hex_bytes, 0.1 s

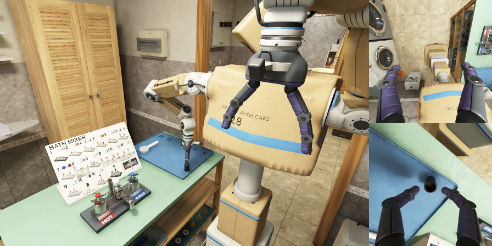R 26 687 1003, 0 100 0, -12 0 -99, 47, tips 0 -32 146, 0 31 146. L 147 167 336, -1 100 -1, -78 0 63, 126, tips 0 75 146, 0 -74 147. Base. Camera 759, 0 40 91, 100 -1 0

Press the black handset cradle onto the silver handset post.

800800800800800800A11800800800800800800800800800800800800000800800800800800800800800800
